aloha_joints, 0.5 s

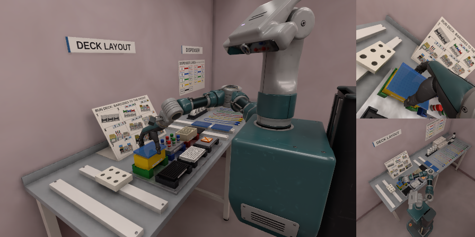R joints 102 53 -99 120 59 -72 75, 539 -117 114, 6 4 -100, 100 0 6, 81, tips 15 -3 125, 23 93 126, 6 93 125, -10 43 56, -22 42 51. Torso joints 591. Base. Camera 18 442 489, 52 -80 -30, -84 -54 -4
[1.783, 0.919, -1.719, 2.098, 1.031, -1.249, 1.307, 0.85, 0.015, -0.003, 0.125, 0.023, 0.093, 0.126, 0.006, 0.093, 0.125, -0.010, 0.043, 0.056, -0.022, 0.042, 0.051, 0.591, 0.000, 0.000, 0.000]

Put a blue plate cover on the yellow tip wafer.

[1.772, 0.909, -1.721, 2.096, 1.017, -1.247, 1.319, 0.69, 0.016, 0.015, 0.127, 0.023, 0.083, 0.126, 0.006, 0.084, 0.125, -0.010, 0.043, 0.056, -0.022, 0.042, 0.051, 0.591, 0.000, 0.000, 0.000]
